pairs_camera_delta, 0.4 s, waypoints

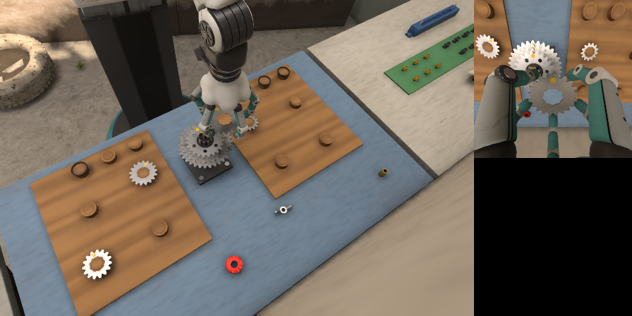R -28 -93 699, -4 48 88, 94 32 -13, 82, tips 0 -50 146, 47 -15 147, 29 38 146, -28 40 146, -46 -15 147. Base. Camera 770, 5 -47 -88

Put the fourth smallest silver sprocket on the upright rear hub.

position x=-50 y=+27 z=+26 rotation rx=-0.1 ry=+0.0 rz=+1.0 grip=-15 thumb thumb_x=+0 thumb_y=+2 thumb_z=-1 index index_x=-4 index_y=+1 index_z=-1 middle middle_x=-2 middle_y=-2 middle_z=-1 ring ring_x=+2 ring_y=-4 ring_z=-1 little little_x=+4 little_y=+1 little_z=-1 | base forward=+0 left=+0 turn_left=+0.0
